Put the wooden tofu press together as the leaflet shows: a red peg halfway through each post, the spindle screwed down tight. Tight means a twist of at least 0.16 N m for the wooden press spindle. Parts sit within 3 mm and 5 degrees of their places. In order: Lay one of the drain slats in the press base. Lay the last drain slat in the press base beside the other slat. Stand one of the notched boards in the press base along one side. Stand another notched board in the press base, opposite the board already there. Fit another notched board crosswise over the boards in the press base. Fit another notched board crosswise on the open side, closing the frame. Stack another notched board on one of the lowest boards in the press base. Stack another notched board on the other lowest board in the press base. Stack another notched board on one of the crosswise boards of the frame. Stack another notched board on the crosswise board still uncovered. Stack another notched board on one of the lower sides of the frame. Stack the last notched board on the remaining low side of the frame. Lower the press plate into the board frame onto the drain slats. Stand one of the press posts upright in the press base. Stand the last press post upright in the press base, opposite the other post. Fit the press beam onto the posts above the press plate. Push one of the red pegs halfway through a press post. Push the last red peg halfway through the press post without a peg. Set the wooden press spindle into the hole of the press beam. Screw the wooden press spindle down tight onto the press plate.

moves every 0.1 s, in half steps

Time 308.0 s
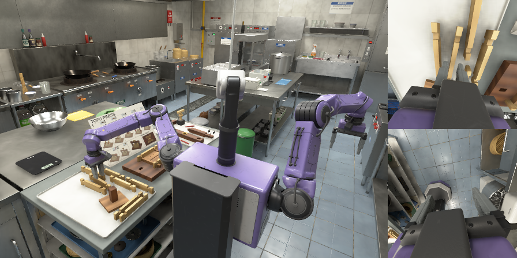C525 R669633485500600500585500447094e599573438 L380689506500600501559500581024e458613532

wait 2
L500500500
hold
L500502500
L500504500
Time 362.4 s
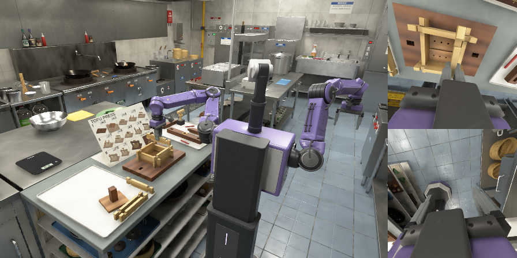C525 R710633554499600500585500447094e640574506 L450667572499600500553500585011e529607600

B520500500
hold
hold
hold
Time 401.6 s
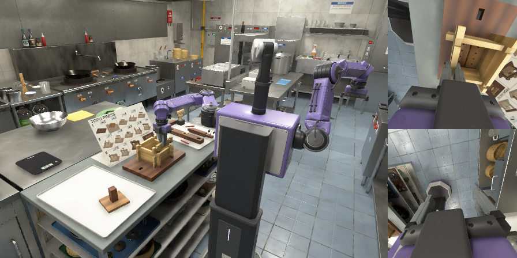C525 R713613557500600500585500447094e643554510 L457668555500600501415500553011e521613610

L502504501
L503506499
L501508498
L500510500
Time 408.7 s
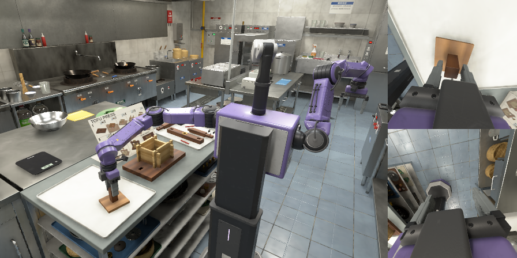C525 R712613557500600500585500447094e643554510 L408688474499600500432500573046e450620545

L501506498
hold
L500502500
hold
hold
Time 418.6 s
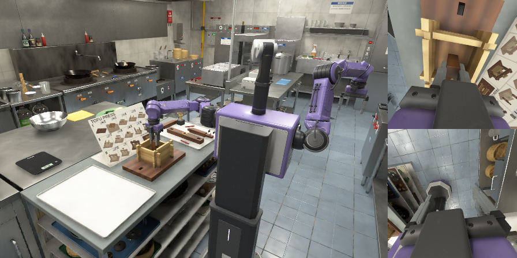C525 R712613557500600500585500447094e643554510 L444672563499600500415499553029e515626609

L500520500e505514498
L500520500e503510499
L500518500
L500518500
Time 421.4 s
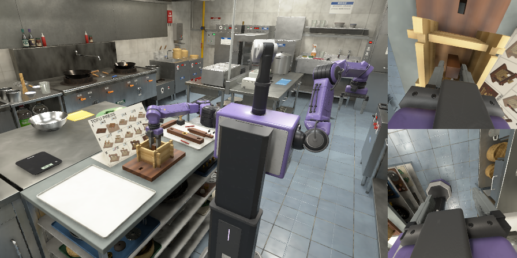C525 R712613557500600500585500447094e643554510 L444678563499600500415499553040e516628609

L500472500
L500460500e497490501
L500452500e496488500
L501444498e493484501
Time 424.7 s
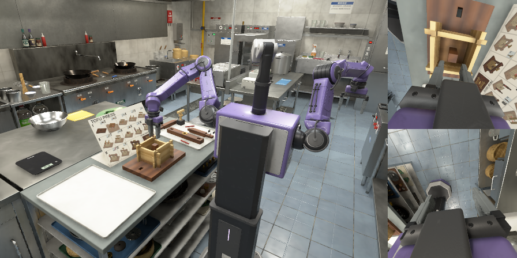C525 R712613557500600500585500447094e643554510 L444660563499600500415499553040e514561585

hold
L503500503499502502500
L509500510499506502510
L518500525498512504500
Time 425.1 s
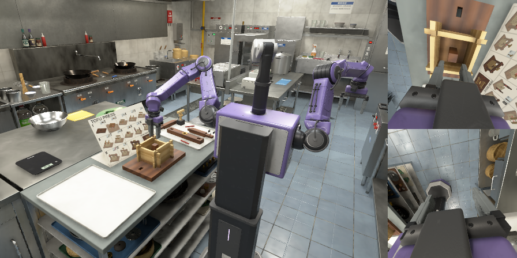C525 R712613557500600500585500447094e643554510 L445660563498600500416499554040e515561585

L524500541499518506500
L534502558498524510500
L542502570498530510500
L549502580497536512500
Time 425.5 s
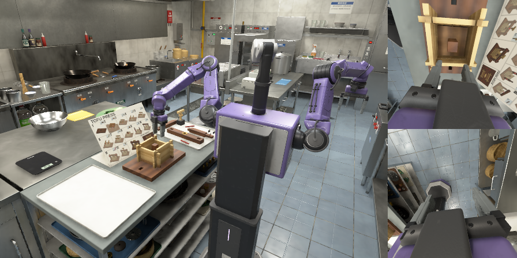C525 R712613557500600500585500447094e643554510 L449660571494600499422496563050e524561586

L553502586499540513500
L554504586498540514500
L558508588498540514500
L561512587498542514500e581518489
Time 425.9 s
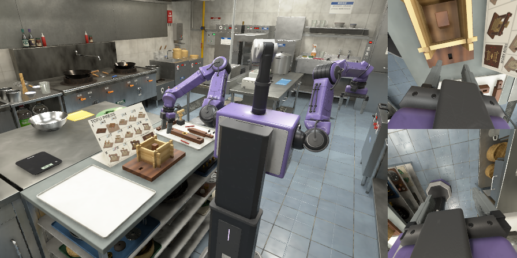C525 R712613557500600500585500447094e643554510 L458661586485599500440492579050e539562584

L564516588498542514500
L568520586498542514500
L572524585499542513500
L571526583499542513500e563528485
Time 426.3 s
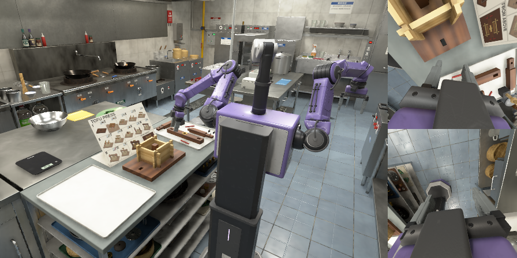C525 R713613557500600500585500447094e643554510 L470664601476597502463489592050e553566582

L571528583499540513500
L572532581496540514500
L575534580496540514500e534516486
L577536579496542514500e514500487
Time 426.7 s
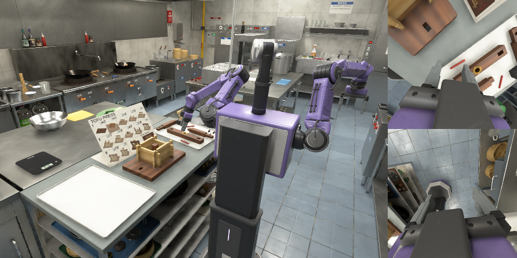C525 R713613557500600500585500447094e643554510 L484670618468595507491489599050e563572580

L577536579499542513500e502492490
L577536579499542513500e501498498
L577536579499542513500e507510505
L575536578499540513500e514520508
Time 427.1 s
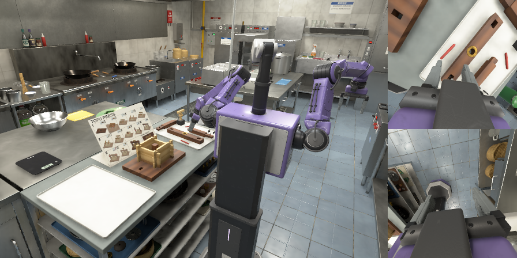C525 R712613557500600500585500447094e643554510 L497676632463592515517491598050e564572579

L574536575499540513500e518528510
L571532572499540513500e518530510
L568530566499538513500e516530509
L564526560499536513500e516528509
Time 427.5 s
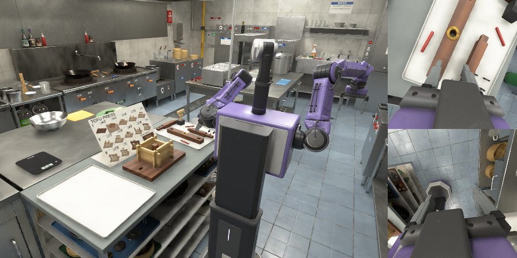C525 R713613557500600500585500447094e643554510 L510682645461589523541495591050e567577581

L560524554499532513500e517530507
L553518549498528510500
L544516540499522508500
L531510529500516504500e504512506
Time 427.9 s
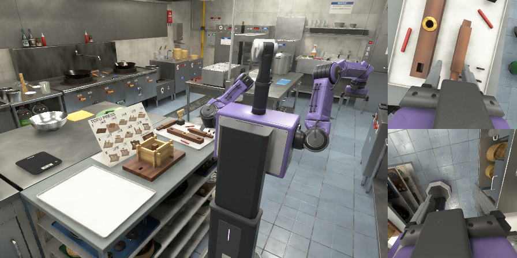C525 R713613557500600500585500447094e643554510 L520686654459587529556499583050e570583582

L519508517499512502500e499506506
L509504508500506500500e496500505
hold
hold
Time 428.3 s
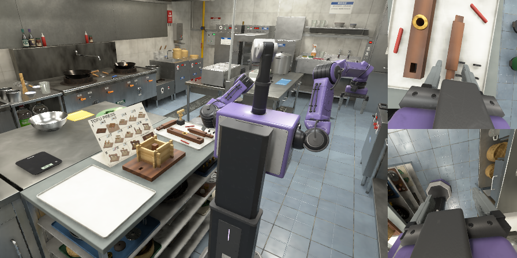C525 R712613557500600500585500447094e643554510 L522687656460586530561500579050e570584583

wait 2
L499502502
L499506502
L499514502
L500520500
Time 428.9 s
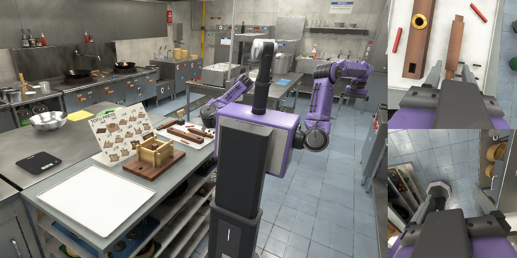C525 R713613557500600500585500447094e643554510 L522688657460586531561500580050e570584583

L500526500
L502528501
L502530501
L502532501
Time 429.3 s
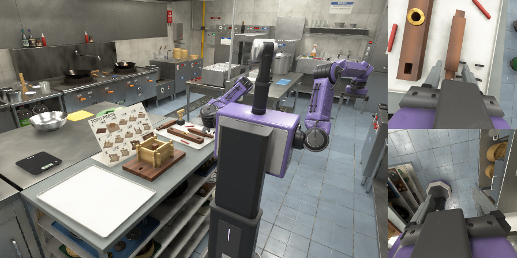C525 R713613557500600500585500447094e643554510 L522692657460586530561500580050e570587585

L502530501501500498500
L502528501
L502520501
L500514500
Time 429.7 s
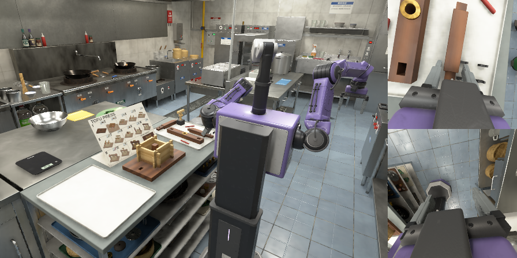C525 R713613557500600500585500447094e643554510 L523698657460587531560500580050e570590587

hold
hold
hold
L501502498
L502504496
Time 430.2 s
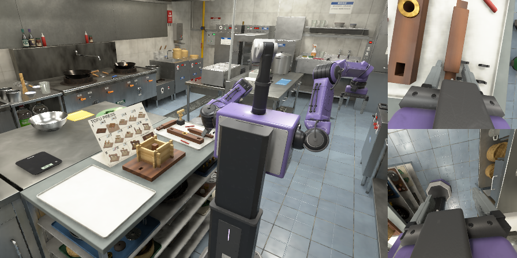C525 R713613557500600500585500447094e643554510 L523699657460587531561499580050e570591587

L500506496
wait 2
L500500500
hold
L500498500498500499460
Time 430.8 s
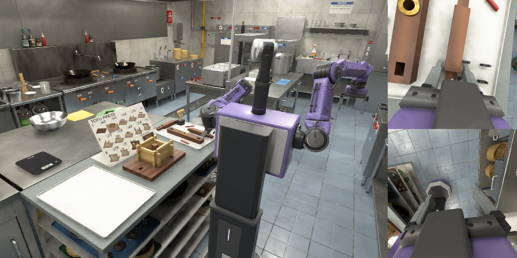C525 R713613557500600500585500447094e643554510 L523699657460587531561499580050e570591587

L500498500500500500460
L500500500500500500460
hold
L500500500
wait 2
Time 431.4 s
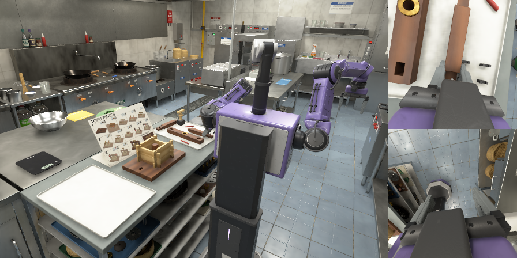C525 R713613557500600500585500447094e643554510 L523699657460587530561500580035e570591587

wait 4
L500496500
L500488500
L496474498
L493462495499500502500
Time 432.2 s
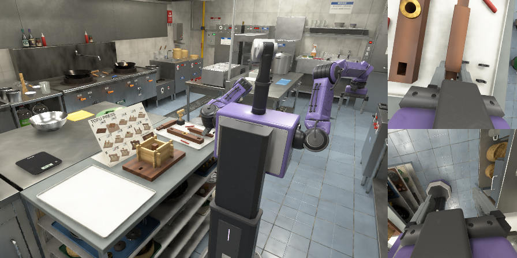C525 R713613558500600500585500447094e643554510 L522697657461587530561500580035e570590587

L481450490494500504500
L468442482491502507500
L448442469485502511500
L430444459479502513500
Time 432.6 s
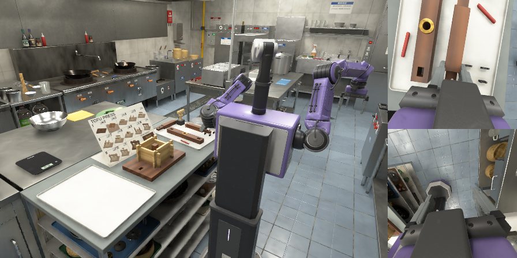C525 R713613557500600500585500447094e643554510 L516687653457587525561507579035e568583584

L412446452474500515500
L402446445471500516500
L396448443469500517500
L395450440466500518500
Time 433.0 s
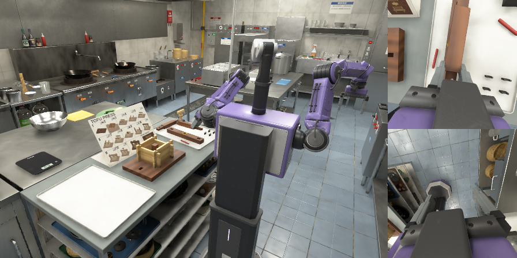C525 R712613557500600500585500447094e643554510 L499678643450586510560526575035e564577584

L399452437464500517500
L403452437462500517500
L406452434461498516500
L407452432459496515500
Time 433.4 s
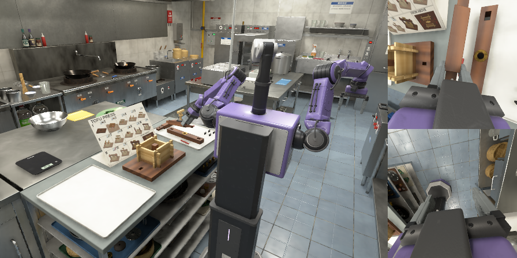C525 R712613557500600500585500447094e643554510 L483670632442581491557548567035e559575586

L410454431460496513500
L414456433458496512500
L418458432457496510500
L422460432457494510500
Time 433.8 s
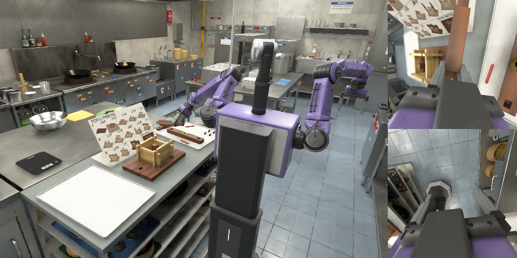C525 R712613557500600500585500447094e643554510 L467663620438572469552567553035e554575590

L427462432457494510500
L432466430457494510500
L436468431457492508500
L438470432458492506500
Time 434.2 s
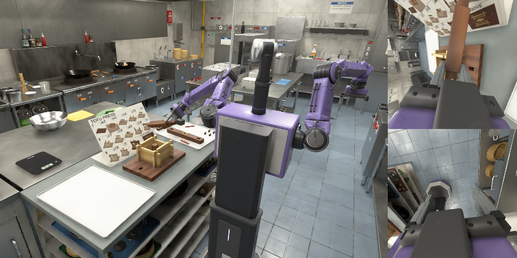C525 R713613557500600500585500447094e643554510 L456657608437559449546581536035e549578594

L438472432458490506500
L438472430459488504500
L440470427459486504500
L441468425460486502500
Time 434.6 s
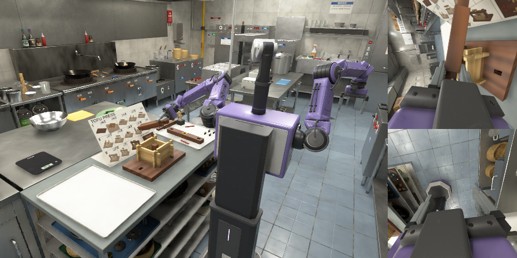C525 R712613557500600500585500447094e643554510 L446653597440545434543588520035e542583600

L445470420460484502500
L450474418461482501500
L453478412463478500500
L453480410467476497500
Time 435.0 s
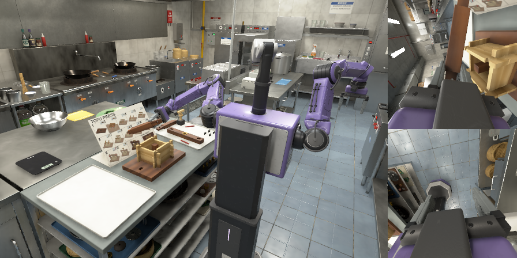C525 R713613557500600500585500447094e643554510 L436648580450525417542591502035e534589605

L456482409473472493500
L460486411478470491500
L467490414486468487500
L472494418492466483500
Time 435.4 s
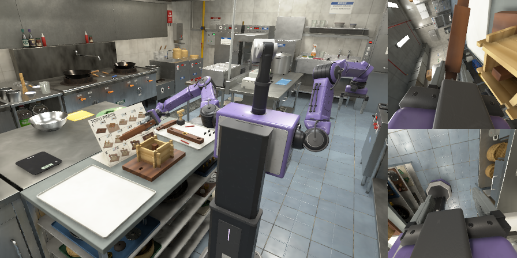C525 R712613557500600500585500447094e643554510 L429646565468517407548587499035e520594607

L479496428500464480500
L484500436506466481500
L489504445511466479500
L493506451516468478500
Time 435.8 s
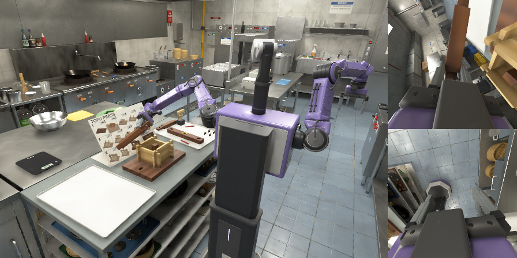C525 R712613557500600500585500447094e643554510 L426646554491523403558580514035e506592605

L495508456518468477500
L498508460520470478500
L498510464521470476500
L501508468523470477500
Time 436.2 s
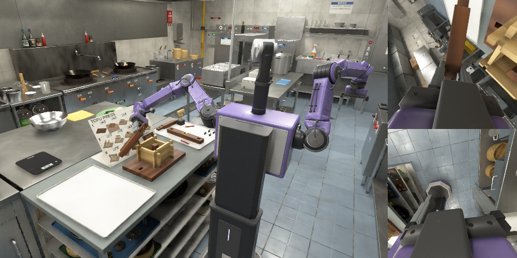C525 R712613557500600500585500447094e643554510 L425648547514535407564568535035e494589599

L501508472524472475500
L502508475525472476500
L502510475525474476500
L503512477525474476500
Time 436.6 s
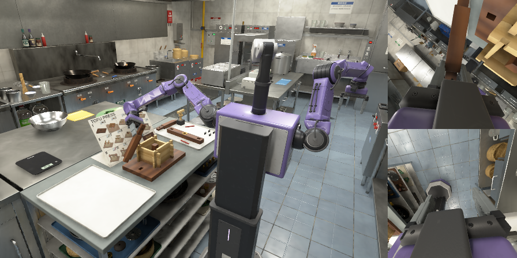C525 R712613557500600500585500447094e643554510 L426650542535545418565551556035e484588593

L505510478526476474500
L506508481526476474500
L505508483528478475500
L505506483528478475500
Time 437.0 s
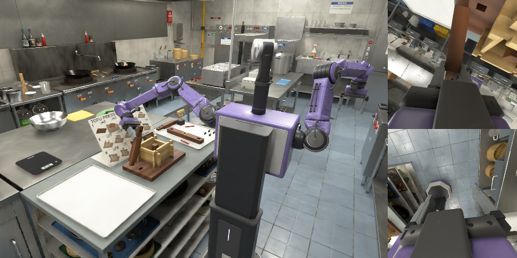C525 R712613557500600500585500447094e643554510 L427651539553551433562529572035e475590587

L505506483529478473500
L504506485526478474500
L504506486523482477500e463534474
L505504489519486480500e473534482
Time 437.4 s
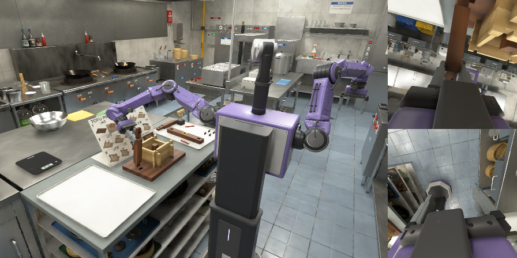C525 R712613557500600500585500447094e643554510 L427652537569552449556508583035e468594581

L504500491514490487500e481528488
L502500494510494491500e486520492
L502500496506496496500
hold
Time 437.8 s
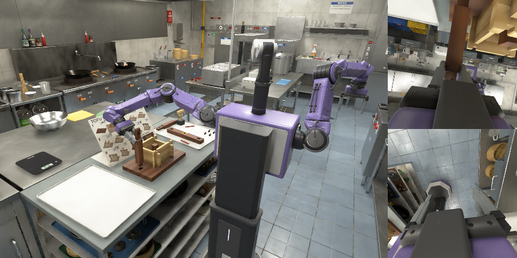C525 R712613557500600500585500447094e643554510 L428653536573551455552500585035e465598579

hold
L500498500
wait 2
L502502501
L503504499501500498500
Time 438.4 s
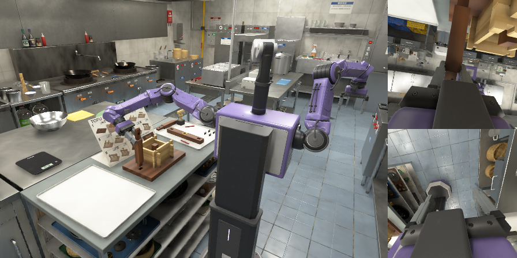C525 R712613557500600500585500447094e643554510 L428653536574551455552499585035e465598579

L503508499
L503512499
L502516501
L502516501
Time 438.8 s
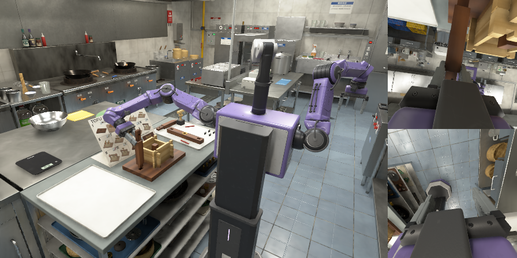C525 R712613557500600500585500447094e643554510 L428655536574550455552499585035e465599579

L502512501500498500500
L502508501
hold
hold
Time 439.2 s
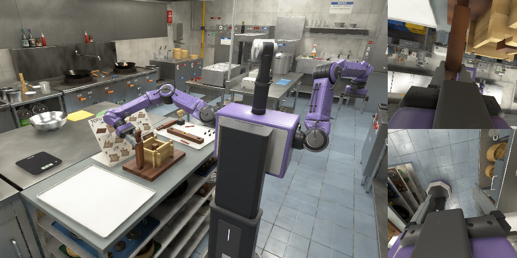C525 R712613557500600500585500447094e643554510 L428657536574550456551499586035e464600579

hold
L500500500
L499502502
L500504500
L500508500
L500510500
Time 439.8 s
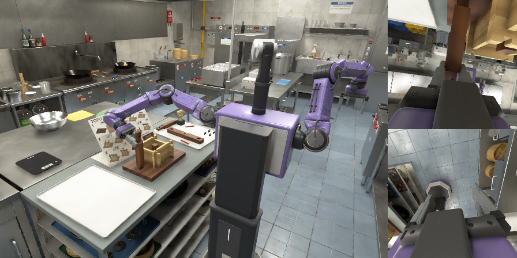C525 R712613557500600500585500447094e643554510 L428658536574550456551499586035e464600578

L500512500
L502514501
L502514501501500498500
L502512501
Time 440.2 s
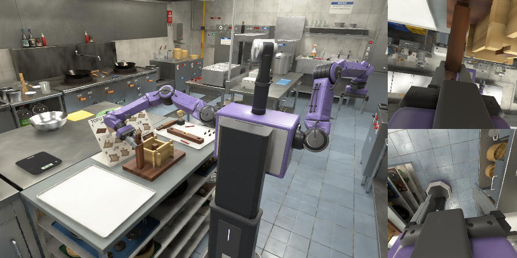C525 R712613557500600500585500447094e643554510 L428660536574550456552499586035e464601578

L500512500
L502512501
L502514501
L502512501
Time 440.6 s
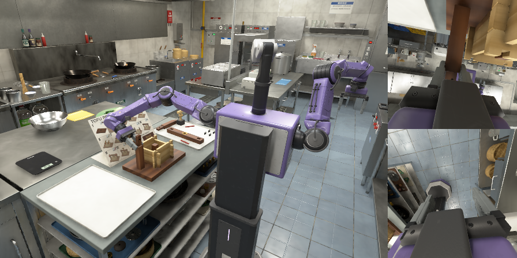C525 R712613557500600500585500447094e643554510 L428662536574550456552499586035e463602578

L500510500
L500508500
hold
hold
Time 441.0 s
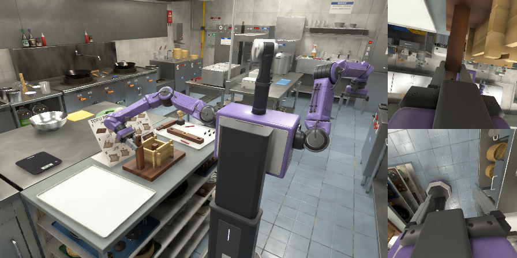C525 R713613557500600500585500447094e643554510 L428663536574550456552499586035e463603577

L500508500
hold
hold
hold
L502508501
L502510501
hold
L500512500
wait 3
L500510500
L502508501
L502504501
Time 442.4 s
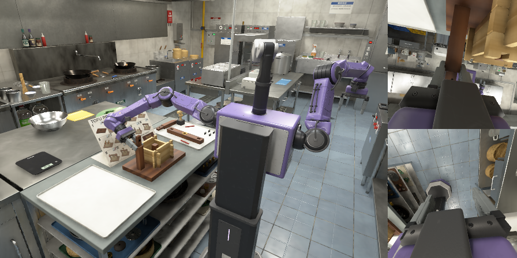C525 R713613557499600500585501447094e643554510 L428663536574550456552499586035e463603577

L502502501
L502500501
L502498501
hold
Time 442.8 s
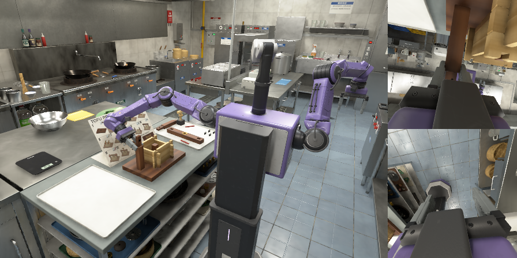C525 R712613557500600500585500447094e643554510 L428663536574550456552499586035e463603578

hold
L500496500
hold
hold
L502498501
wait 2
L502500501
hold
L500504500
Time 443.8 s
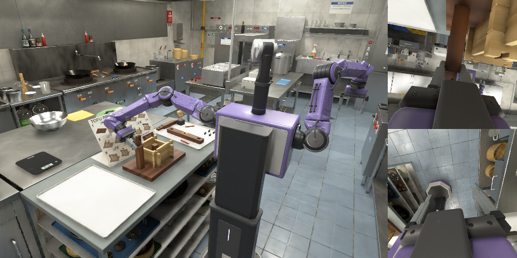C525 R712613557500600500585500447094e643554510 L428663536574550456552499586035e463603578

L500506500
L502506501
L502506501
L502508501
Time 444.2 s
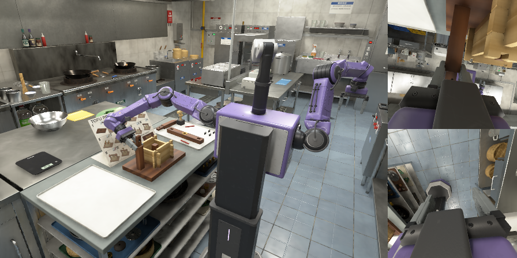C525 R713613557500600500585500447094e643554510 L428663536574550456552499586035e463603578

L502510501
L500512500
L500514500
L500516500
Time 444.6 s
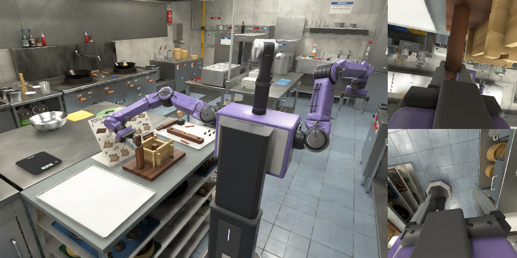C525 R713613557499600500585501447094e643554510 L428663536574550456552499586035e463603577

L502518501
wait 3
L500512500
L500508500
L502504501
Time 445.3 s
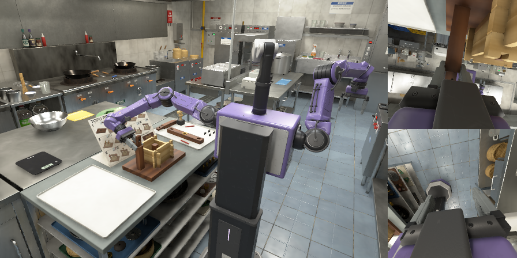C525 R713613557499600500585501447094e643554510 L428663536574550456552499586035e463604577

L502500501
hold
hold
hold
L502500501500500500515
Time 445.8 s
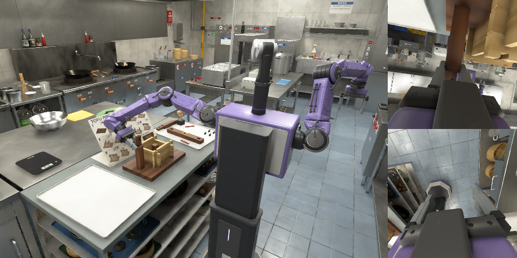C525 R712613557500600500585500447094e643554510 L428663536574550456552499586035e463603578

hold
hold
hold
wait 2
L497500501502500501500
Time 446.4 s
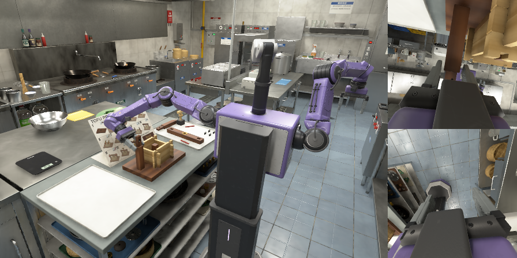C525 R712613557500600500585500447094e643554510 L428663536574550456552499586050e463603578

L492498503
L486498507503500503500
L480496511502500505500
L473494517505502509500
